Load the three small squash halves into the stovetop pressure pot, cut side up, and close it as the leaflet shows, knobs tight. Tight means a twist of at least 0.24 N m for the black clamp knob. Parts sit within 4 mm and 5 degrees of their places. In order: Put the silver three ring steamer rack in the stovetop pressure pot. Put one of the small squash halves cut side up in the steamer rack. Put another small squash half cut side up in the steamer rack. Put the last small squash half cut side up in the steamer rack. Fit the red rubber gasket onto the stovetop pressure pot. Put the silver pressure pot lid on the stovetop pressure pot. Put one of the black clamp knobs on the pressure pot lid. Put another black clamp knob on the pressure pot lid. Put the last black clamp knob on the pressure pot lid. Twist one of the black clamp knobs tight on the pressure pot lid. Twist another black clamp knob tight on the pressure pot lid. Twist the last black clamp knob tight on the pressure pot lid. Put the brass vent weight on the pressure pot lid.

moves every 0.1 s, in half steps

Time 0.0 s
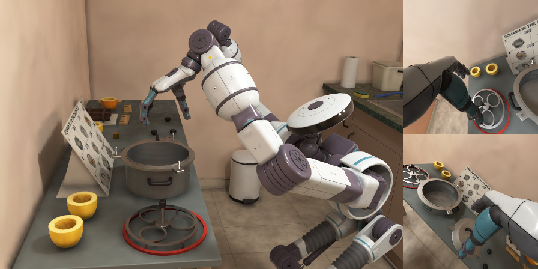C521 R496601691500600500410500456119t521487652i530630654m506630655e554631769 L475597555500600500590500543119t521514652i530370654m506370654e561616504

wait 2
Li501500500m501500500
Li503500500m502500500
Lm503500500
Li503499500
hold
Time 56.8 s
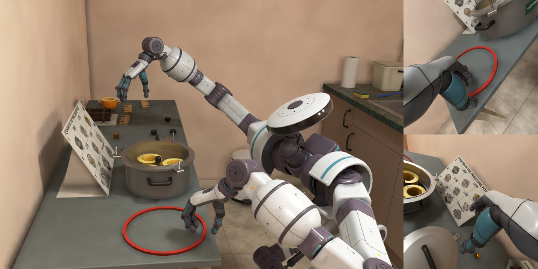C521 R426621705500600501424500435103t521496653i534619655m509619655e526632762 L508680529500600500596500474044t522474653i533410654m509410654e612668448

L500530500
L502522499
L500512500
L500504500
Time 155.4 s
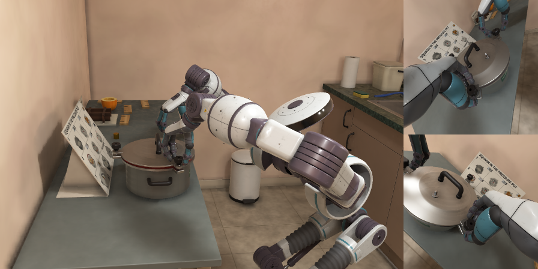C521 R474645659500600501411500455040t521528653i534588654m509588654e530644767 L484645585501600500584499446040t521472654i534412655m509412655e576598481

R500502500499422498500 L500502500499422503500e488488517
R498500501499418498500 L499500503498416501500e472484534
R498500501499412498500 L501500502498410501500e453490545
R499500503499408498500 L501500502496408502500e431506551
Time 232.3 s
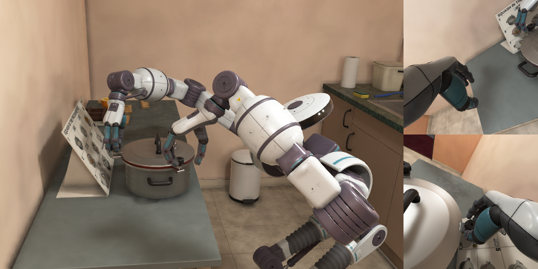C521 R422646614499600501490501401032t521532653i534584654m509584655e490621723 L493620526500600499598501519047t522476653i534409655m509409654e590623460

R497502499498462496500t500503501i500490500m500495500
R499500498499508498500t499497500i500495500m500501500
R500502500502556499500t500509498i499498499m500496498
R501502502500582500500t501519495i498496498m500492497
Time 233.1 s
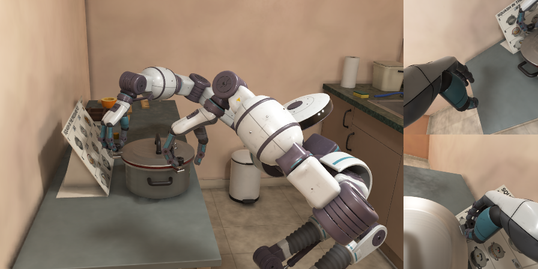C521 R422646614501600500431501427025t521534653i534579654m508580654e497614728 L493620526500600500598500519047t522476653i534409655m509409654e590623460

R501498497501588502500m500488496e515448480
R501500497501590502500
R501500497501594502500
R501500497503598501500
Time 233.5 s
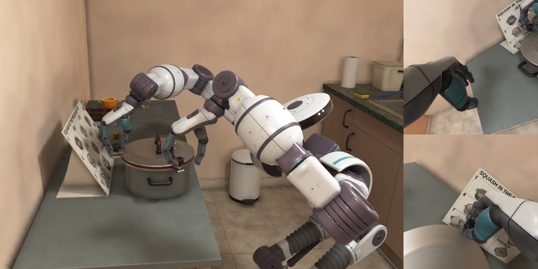C521 R422646613501600499401501484025t521534653i534579654m508580654e499601722 L493620526500600500598500519047t522476653i534409655m509409654e590623460

R501500497503602501500e493428408
R501500497503602501500
R499500498504602498500t502514497i499493498m500493498
R499500498504604498500t500502500i500499500m500499500
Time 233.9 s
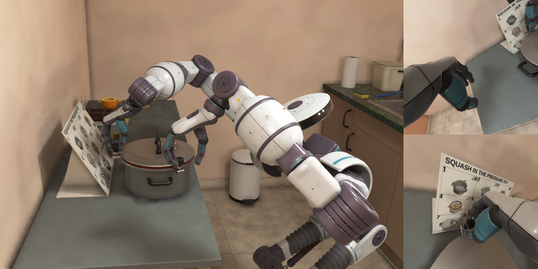C521 R422646614500600498416501554025t521534653i534579654m508580654e498588702 L493620526500600500598500519047t522476653i534409655m509409654e590623460

R501500497504588500500t500499500i500501500m500501500
R501500497504550500500
Rt501500500i500501500m500500499
Rt501499500i500501500m500500499
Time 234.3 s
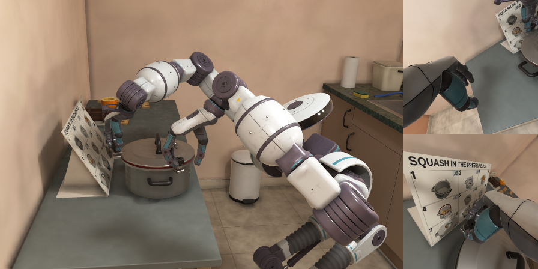C521 R421646613500600500445500583029t520533653i534580655m508582655e497584688 L493621526500600500598500519047t522476653i534409655m509409654e590623460

Rt501496500i499504500m500503500
Rt501494500i499508500m500507500
Rt500495500i499509500m501506500
Rt500499500i500505500m501503500
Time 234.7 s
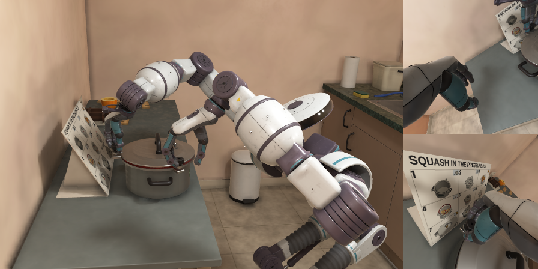C521 R422646613500600500445500583040t521527653i534588655m508588654e497584688 L493620526500600500598500519047t522476653i534409655m509409654e590623460

R500500500500498500500i500501500
R500500500500466500500i500498500
R500500500499426498500e510526582
R502498504497404499500
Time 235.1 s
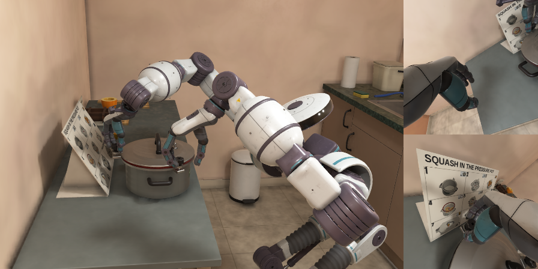C521 R422646613501600501426500567040t521528653i534588655m509588655e498586695 L493621525500600500598500519047t522476653i534409655m509409654e590623460

R502498504498398501500
R501498502498396501500
R502500499497396499500
R500500500496400500500e501580590
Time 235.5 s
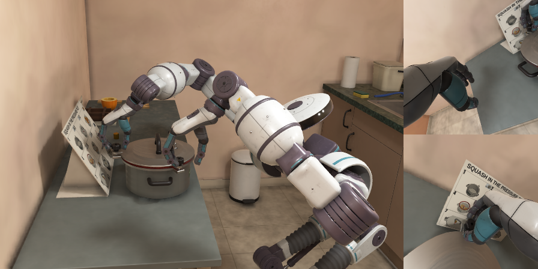C521 R422646613501600502400501499040t521528653i534588655m509588655e500597717 L493620526499600500598501519047t522476653i534409655m509409654e590623460

R498500501496404500500
R496502502496408500500
R498500501496412500500
R500500500497414499500
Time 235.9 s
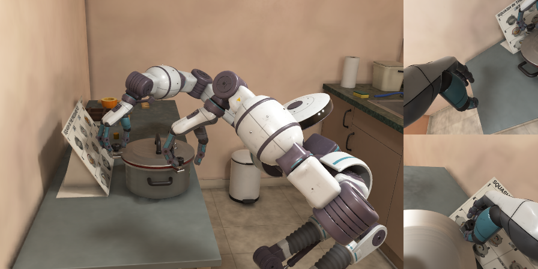C521 R422646613500600502423501436040t521528653i534588655m509588655e498611728 L493620526500600500598501519047t522476653i534409655m509409654e590623460

R500498500497414499500e471552500
R498500501496414497500t500501500i500498500m500499500
R498502501496412497500t500504500i500495500m500495500
R498500501499410498500t500508500i500492500m500492500
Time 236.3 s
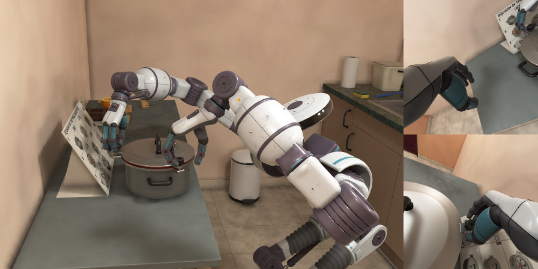C521 R422646614500600501475501403037t521529653i534586655m509587655e492619725 L493620526500600499598501519047t522476653i534409655m509409654e590623460

R499500498499430498500t500510500i500490500m500490500
R501500497499466498500t500510500i500494500m500495500
R501502497499514498500t500502499i500499499m500499499
R500502500501560497500t500511496i499496498m500496497
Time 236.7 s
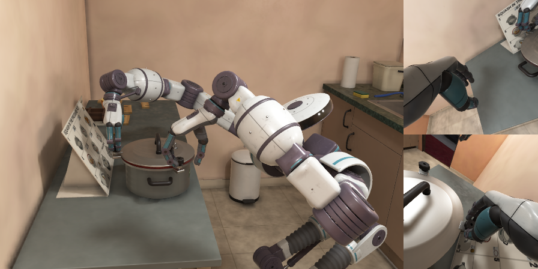C521 R422646613500600500500500400028t521532654i534579655m509581655e488621721 L493621526500600500598500519047t522476653i534409655m509409654e590623460

R500502500500584500500t502520494i499492497m499492496e539482544
R502500499498588501500t503524493i498489497m499489496
R502500499498586501500
R501498497501586502500t503523493m500489496e528458509
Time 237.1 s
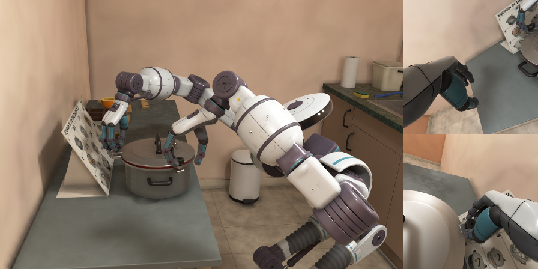C521 R422646614501600500449501414025t521534653i534579654m509581654e496615728 L493620526500600500598500519047t522476653i534409655m509409654e590623460

R501498497501586502500
R501500497501588502500
R499500498501592502500
R498500496503594501500e505430440
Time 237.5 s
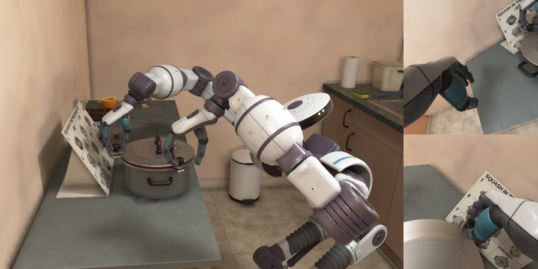C521 R422646613501600500408501461025t521535653i534579654m509581654e500604724 L493620526500600500598500519047t522476653i534409655m509409654e590623460

R500500496503598501500
R501500497503602501500
R501500497503604501500e490432392
R499500498504604500500t502513497i499494498m500494498
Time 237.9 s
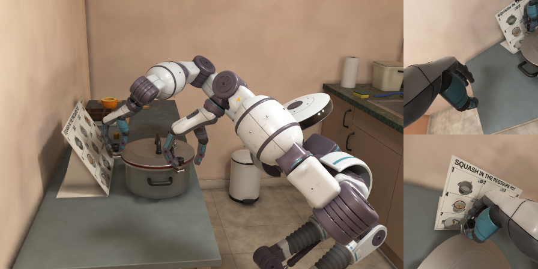C521 R422646613501600498408501540025t521535653i534579654m509581654e499590707 L493620526500600500598500519047t522476653i534409655m509409654e590623460

R499500498504604500500t500501500i500499500m500499500
R501498497504584500500t500499500i500501500m500501500
R501498497504544500500
R499500498502514499500t500499500i499501500m500500499
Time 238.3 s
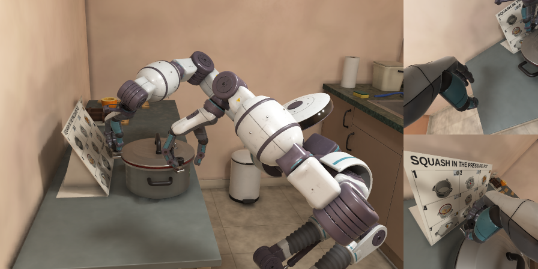C521 R421646613500600500444500583029t520533653i534581655m509583655e498583688 L493621525500600500598500519047t522476653i534409655m509409654e590623460

Rt500499500m500500499
Rt500495500i500504500m500504500
R502500499t501494500i500508500m500505500
Rt501496500i500508499m500505500
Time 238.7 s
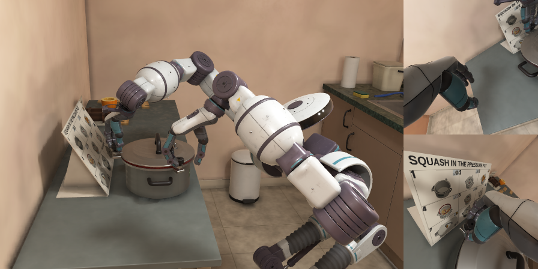C521 R422646613500600500445500583036t520529653i534585655m509587654e497583688 L493620526500600500598500519047t522476653i534409655m509409654e590623460

Rt501499500i500504500m500502500
R498500501500482500500
R498500501500442500500i500499500m500499500e506520564
R501500502500410500500
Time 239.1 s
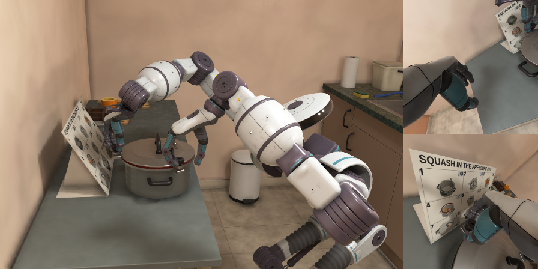C521 R421646613501600500431500572041t521528653i534589655m509589654e498584693 L493621525500600500598500519047t522476653i534409655m509409654e590623460

R503500505498400501500i500499500
R504500503498398501500
R501502502497396499500
R500500500497398499500
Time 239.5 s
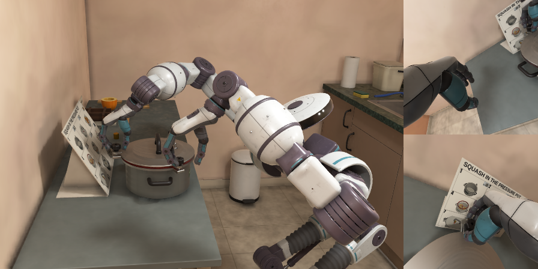C521 R422646613501600502400501506040t521528653i534588655m509588654e500595715 L493620526499600500598501519047t522476653i534409655m509409654e590623460

R499500503496402500500e499580580
R501500502496406500500
R499500503496410500500
R498500501497414499500
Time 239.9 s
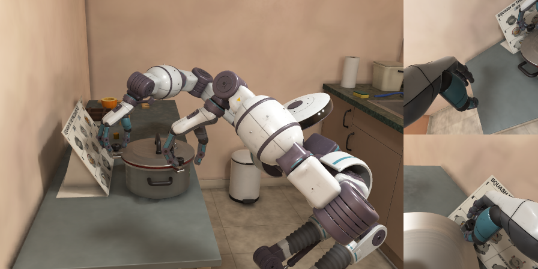C521 R422646613500600501419501441040t521528653i534588655m509588654e499609727 L493620526499600500598501519047t522476653i534409655m509409654e590623460

R497500499497414499500e475554508
R497500499496414497500
R498502501498414496500t500503500i500497500m500498500
R498500501499410498500t500506500i500493500m500494500
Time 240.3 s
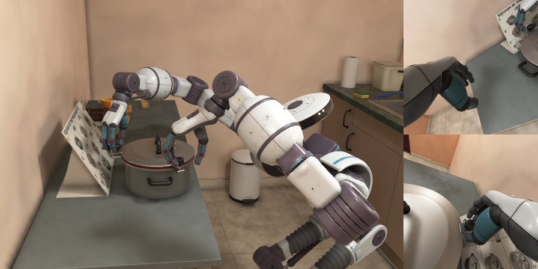C521 R422646614500600501469501405039t521528653i534587655m509588654e493618726 L493620526500600499598501519047t522476653i534409655m509409654e590623460

R499500498499418498500t500509500i500490500m500491500
R499500498498452496500t500511500i500489500m500489500
R501500497499494498500t500498500i500495500m500496500
R500502500499542498500t500507498i499498499m500500499e520498528
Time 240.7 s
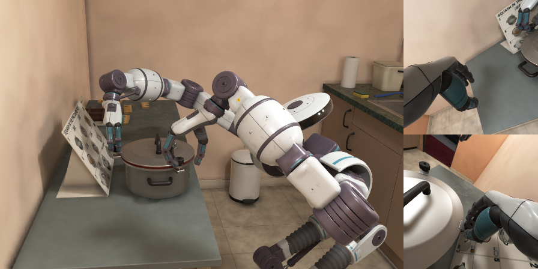C521 R422646613500600500503500400028t521532654i534579655m509580655e488620720 L493621526500600500598500519047t522476653i534409655m509409654e590623460

R500504500500576500500t501517495i498496497m499496497
R501502502500588500500t503526493i498492497m499492496
R502500499500588500500t503524493e536472529
R501500497498586501500t503523493i499489497m500490496
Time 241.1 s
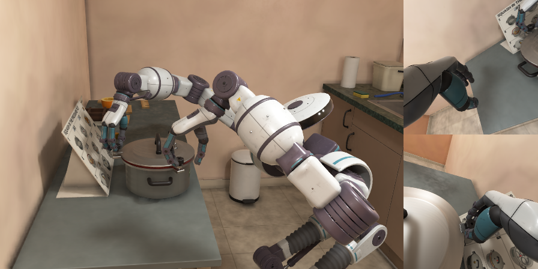C521 R422646614501600501455501411026t521534653i533580654m508581654e495616728 L493620526500600500598501519047t522476653i534409655m509409654e590623460

R501500497499586503500m500489496
R501500497501586502500
R500500496503590501500i498489497
R498500496503592501500e505432446
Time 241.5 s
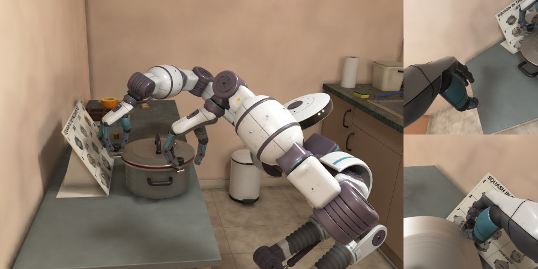C521 R422646614501600500407501463025t520534653i534579654m509581654e500604725 L493620526500600500598500519047t522476653i534409655m509409654e590623460

R499500498503596501500
R499500498503600501500
R499500498503604501500
R501500497503604501500t503518496i498492498m500492498
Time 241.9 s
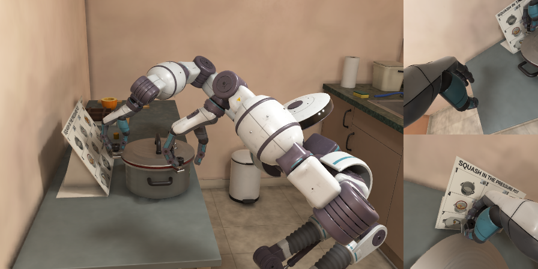C521 R422646614501600498406501533025t520534653i534578654m509581654e500590709 L493620526500600500598500519047t522476653i534409655m509409654e590623460

R501500497504604500500t501506499i499497499m500497499e483454382
R501498497504596498500t500499500i500501500m500501500
R501500497504560498500
R501500497504524498500t500499500i500501500
